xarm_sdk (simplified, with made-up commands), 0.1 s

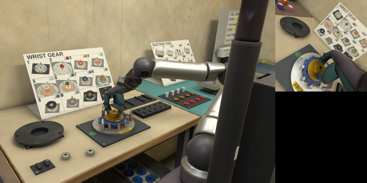R 458 56 923, 0 2 -100, 97 25 1, 32, tips 16 24 124, 24 70 125, 6 70 125, -10 43 56, -22 42 51. Base. Camera -242 604 1338, 68 -65 -34, -68 -73 5
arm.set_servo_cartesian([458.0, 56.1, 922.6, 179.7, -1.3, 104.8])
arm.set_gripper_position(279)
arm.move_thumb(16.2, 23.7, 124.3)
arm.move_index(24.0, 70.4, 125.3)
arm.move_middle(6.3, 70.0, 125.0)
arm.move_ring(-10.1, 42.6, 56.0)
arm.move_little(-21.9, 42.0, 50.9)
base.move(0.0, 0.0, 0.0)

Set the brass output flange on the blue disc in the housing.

arm.set_servo_cartesian([458.0, 56.1, 921.4, 179.6, -1.4, 104.8])
arm.set_gripper_position(160)
arm.move_thumb(16.3, 26.1, 123.8)
arm.move_index(23.4, 69.4, 124.8)
arm.move_middle(6.3, 69.0, 124.5)
arm.move_ring(-10.6, 42.1, 56.5)
arm.move_little(-21.5, 42.0, 50.9)
base.move(-0.1, 0.0, 0.0)
